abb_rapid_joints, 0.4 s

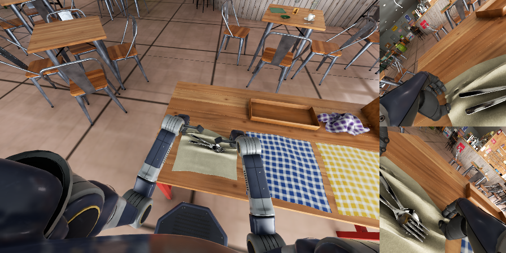R joints -5 5 -9 98 -9 -66 15, 486 -126 14, 2 0 -100, 100 0 2, 0, tips 17 48 120, 20 60 125, 4 56 123, -12 54 121, -28 56 109. L joints -13 11 1 96 -9 -68 13, 516 123 35, 4 0 -100, -100 0 -4, 30, tips 15 -24 124, 21 -69 125, 4 -69 125, -12 -69 122, -28 -71 110. Torso joints 590. Base. Head 12 54. Camera 103 15 661, 57 12 -81, 20 -98 0
T_ROB_R: MoveAbsJ [-5.4,5.4,-8.7,98.3,-8.8,-66.4,15.3], vmax, fine, tool0;
T_ROB_R: g_MoveTo 0.0;
T_ROB_R: Set_thumb [16.5,48.3,119.7];
T_ROB_R: Set_index [20.1,59.9,125.2];
T_ROB_R: Set_middle [4.1,56.0,123.3];
T_ROB_R: Set_ring [-12.5,54.0,121.5];
T_ROB_R: Set_little [-27.8,56.0,109.2];
T_ROB_L: MoveAbsJ [-13.4,11.2,0.7,95.6,-8.7,-68.2,13.2], vmax, fine, tool0;
T_ROB_L: g_MoveTo 29.9;
T_ROB_L: Set_thumb [15.1,-24.4,124.2];
T_ROB_L: Set_index [20.9,-69.3,125.4];
T_ROB_L: Set_middle [3.9,-69.2,125.4];
T_ROB_L: Set_ring [-12.4,-68.8,121.8];
T_ROB_L: Set_little [-28.3,-71.1,109.6];
Set_torso [589.8];
Set_base [0.0,0.0,0.0];
Set_head [11.5,54.4];

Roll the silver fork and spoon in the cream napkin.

T_ROB_R: MoveAbsJ [-5.4,5.4,-8.7,97.9,-8.8,-66.4,15.3], vmax, fine, tool0;
T_ROB_R: Set_thumb [18.0,62.2,112.7];
T_ROB_R: Set_index [19.7,43.9,119.1];
T_ROB_R: Set_middle [4.4,52.5,121.5];
T_ROB_R: Set_ring [-12.5,54.1,121.5];
T_ROB_R: Set_little [-27.8,56.1,109.2];
T_ROB_L: MoveAbsJ [-13.5,10.4,0.6,94.6,-9.3,-66.1,13.7], vmax, fine, tool0;
T_ROB_L: g_MoveTo 51.8;
T_ROB_L: Set_thumb [15.1,-13.4,124.2];
T_ROB_L: Set_index [20.9,-80.3,125.4];
T_ROB_L: Set_middle [3.9,-80.2,125.4];
T_ROB_L: Set_ring [-12.4,-80.8,121.8];
T_ROB_L: Set_little [-27.3,-82.1,109.6];
Set_base [0.1,-0.1,0.0];
Set_head [11.4,54.4];
